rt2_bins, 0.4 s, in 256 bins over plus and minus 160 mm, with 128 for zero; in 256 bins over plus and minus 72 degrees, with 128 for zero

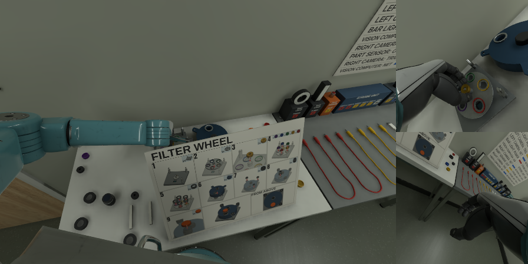R 142 -466 86, 0 0 -100, 100 0 0, 44, tips 15 17 124, 24 76 126, 7 77 125. L 487 188 49, 0 -1 -100, -95 -31 1, 28, tips 15 -26 124, 24 -68 126, 6 -68 125. Base. Head 10 52. Camera 122 14 618, 60 11 -79, 18 -98 0

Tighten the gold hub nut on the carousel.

0 128 128 128 128 128 128 137 128 128 128 128 128 128 128 128 128 128 128 128 128 128 215 180 128 128 128 128 128 128 128 128 128 128 128 128 128 128
